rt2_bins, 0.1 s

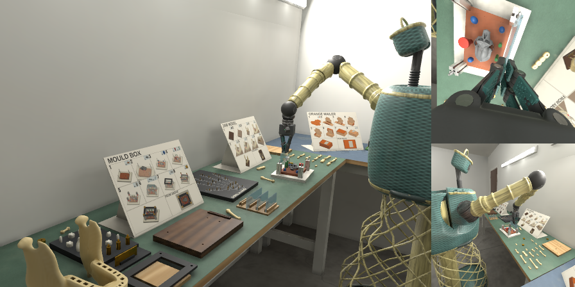R 627 -143 997, 0 0 -100, 100 -7 0, 3. Base. Camera 244 1921 1487, 36 -91 -22, -93 -37 4

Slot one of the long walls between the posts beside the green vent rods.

0 128 128 123 128 128 128 255 128 128 128
